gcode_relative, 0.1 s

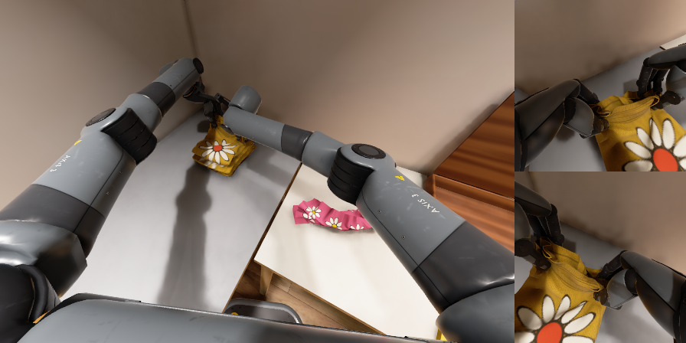R 698 137 870, -9 36 -93, 90 -37 -23, 4, tips 15 38 122, 24 58 125, 6 58 124, -13 53 121. L 746 237 887, -31 -22 -93, -91 36 22, 4, tips 17 -35 124, 24 -55 125, 6 -55 124, -13 -50 121. Base. Camera 126 8 1372, 62 7 -78, 11 -99 0

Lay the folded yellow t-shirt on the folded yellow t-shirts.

T1 G91 G1 X1.4 Y-0.8 Z-0.1 A-0.7 B-0.8 C0.0 S12.6
T1 M100 (thumb) 0.2 -4.1 0.0
T1 M100 (index) 0.0 3.3 -0.1
T1 M100 (middle) 0.0 2.6 -0.2
T1 M100 (ring) -0.1 1.0 -1.0
T2 G91 G1 X0.9 Y-0.7 Z0.7 A0.2 B-0.9 C0.0 S11.4
T2 M100 (thumb) 0.0 5.0 0.0
T2 M100 (index) 1.0 -4.5 0.1
T2 M100 (middle) 0.0 -4.7 -0.2
T2 M100 (ring) -0.1 -3.3 -0.1
